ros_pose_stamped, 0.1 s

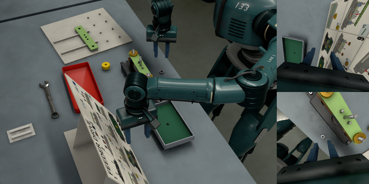R 298 -148 101, -1 1 -100, 84 -54 -1, 30. L 584 222 151, 0 -1 -100, 100 -8 0, 50. Base. Camera 933 973 1128, -31 -65 -69, -90 44 -2
right_pose: {position: {x: 0.2985, y: -0.1485, z: 0.1007}, orientation: {x: -0.878, y: -0.479, z: 0.002, w: 0.005}}
right_gripper: {position: 0.0301}
left_pose: {position: {x: 0.5840, y: 0.2220, z: 0.1510}, orientation: {x: 0.736, y: 0.677, z: -0.005, w: 0.002}}
left_gripper: {position: 0.0503}
base: {forward: 0.0000, left: 0.0000, turn_left: 0.000}

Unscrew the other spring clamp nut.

right_pose: {position: {x: 0.3089, y: -0.1403, z: 0.1387}, orientation: {x: -0.965, y: -0.261, z: 0.004, w: 0.004}}
left_pose: {position: {x: 0.5842, y: 0.2222, z: 0.1510}, orientation: {x: 0.736, y: 0.677, z: -0.005, w: 0.002}}
base: {forward: -0.0001, left: 0.0000, turn_left: 0.000}
